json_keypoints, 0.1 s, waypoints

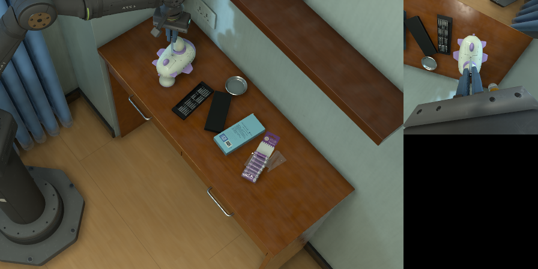R 369 -599 226, 0 0 -100, 16 99 0, 7. Camera -712 -754 1701, 45 1 -89, 11 -99 4
{"arm": {"points": [368.6, -599.3, 345.5, 366.8, -612.7, 225.5, 371.0, -585.8, 225.6]}}

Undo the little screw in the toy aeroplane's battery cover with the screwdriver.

{"arm": {"points": [368.8, -599.3, 344.8, 371.0, -609.0, 224.8, 367.1, -589.4, 224.8]}}
